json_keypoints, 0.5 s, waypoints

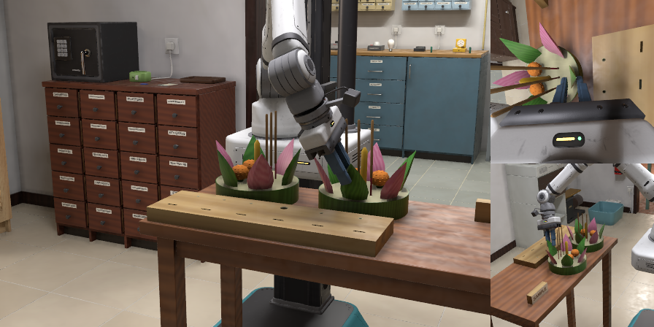R 511 336 92, -30 38 -87, 95 3 -32, 18. Base. Camera 1622 672 388, -87 -43 -23, -44 90 -1
{"arm": {"points": [547.6, 289.8, 196.8, 493.2, 335.4, 98.2, 529.1, 336.4, 86.1]}, "base": [0.0, 0.0, 0.000]}

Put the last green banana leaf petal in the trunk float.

{"arm": {"points": [561.7, 275.4, 285.3, 497.9, 308.6, 181.6, 573.9, 307.8, 164.0]}, "base": [-0.3, 0.0, 0.000]}
